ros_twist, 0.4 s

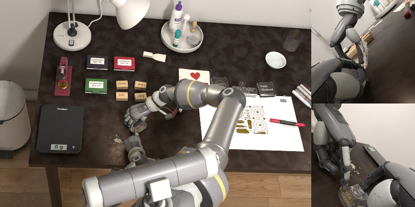R 567 -349 775, 11 23 -97, 38 89 26, 10, tips 13 29 104, 17 52 106, 3 52 106, -11 51 103, -24 53 92. L 506 -297 749, 28 -20 -94, -77 54 -35, 0, tips 27 -65 80, 24 -93 102, 5 -33 54, -8 -32 50, -18 -32 46. Camera -20 426 2360, 31 -48 -82, -72 -68 12

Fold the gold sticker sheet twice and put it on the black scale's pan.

right_twist: {linear: {x: 0.000, y: 0.000, z: 0.000}, angular: {x: 0.00, y: 0.00, z: 0.00}}
right_gripper: {position: 0.013}
right_thumb: {thumb_x: -0.004, thumb_y: -0.005, thumb_z: 0.000}
right_index: {index_x: 0.003, index_y: -0.002, index_z: -0.002}
right_middle: {middle_x: 0.000, middle_y: -0.003, middle_z: -0.002}
right_ring: {ring_x: 0.000, ring_y: 0.000, ring_z: 0.000}
right_little: {little_x: 0.000, little_y: 0.000, little_z: 0.000}
left_twist: {linear: {x: 0.003, y: -0.002, z: 0.018}, angular: {x: 0.01, y: 0.00, z: -0.04}}
left_gripper: {position: 0.000}
left_thumb: {thumb_x: 0.000, thumb_y: 0.000, thumb_z: 0.000}
left_index: {index_x: 0.001, index_y: 0.001, index_z: -0.003}
left_middle: {middle_x: 0.000, middle_y: 0.000, middle_z: 0.000}
left_ring: {ring_x: 0.000, ring_y: 0.000, ring_z: 0.000}
left_little: {little_x: 0.000, little_y: 0.000, little_z: 0.000}
